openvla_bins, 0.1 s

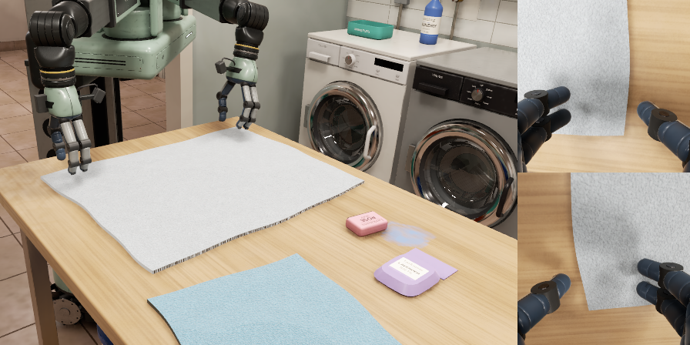R -368 -26 1006, -2 92 39, 67 30 -68, 60, tips 0 -39 145, 12 38 147, -12 38 147. L -62 -131 1264, -20 96 20, -67 -28 68, 61, tips 0 40 145, 12 -38 147, -12 -38 147. Camera 452, 5 -91 -42

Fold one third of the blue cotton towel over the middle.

128 130 129 128 128 128 122 128 128 128 128 128 128 128 128 128 128 130 129 128 128 128 123 128 128 128 128 128 128 128 128 128
